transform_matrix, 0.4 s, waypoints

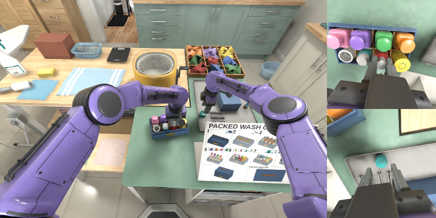R 650 -240 81, 0 0 -100, 100 -2 0, 47. L 542 -56 90, 0 0 -100, 6 -100 0, 23. Base. Head 0 52. Camera 125 0 741, 62 0 -79, 0 -100 0
right matrix: 0.017 1.000 0.000 0.650 1.000 -0.017 0.004 -0.240 0.004 0.000 -1.000 0.081; gripper: 0.047
left matrix: 0.998 0.062 0.001 0.542 0.062 -0.998 -0.001 -0.056 0.001 0.001 -1.000 0.090; gripper: 0.023
base: 0.000 0.000 0.000
head: 0.000 0.907

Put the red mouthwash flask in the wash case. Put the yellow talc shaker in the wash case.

right matrix: 0.017 1.000 0.000 0.649 1.000 -0.017 0.004 -0.240 0.004 0.000 -1.000 0.081
left matrix: 0.998 0.062 0.000 0.542 0.062 -0.998 -0.001 -0.056 0.000 0.001 -1.000 0.089; gripper: 0.038
head: 0.002 0.908
